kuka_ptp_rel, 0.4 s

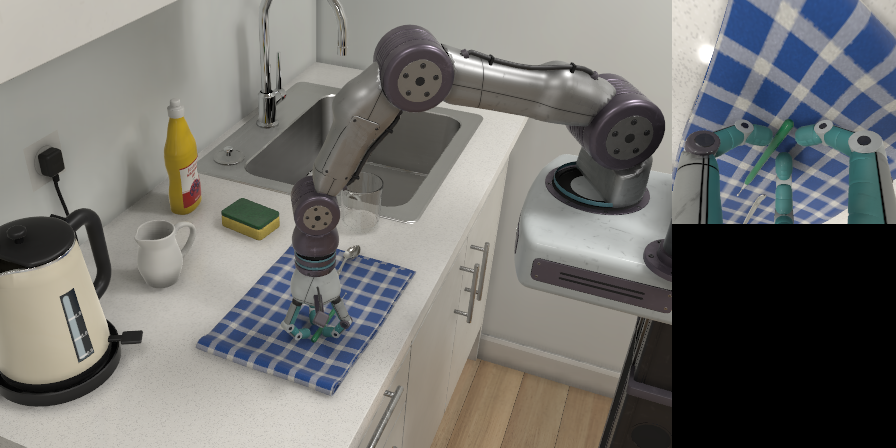R joints -31 67 89 24 31, 407 212 12, 0 0 -100, 100 0 0, 23, tips 0 -18 111, 16 9 111, -16 9 111. Torso joints 804. Camera 38 1003 781, 33 -77 -55, -92 -40 1

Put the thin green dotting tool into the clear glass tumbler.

PTP_REL {A1 0.06, A2 0.87, A3 -1.04, A4 0.67, A5 0.44}
GRIP(23.0)
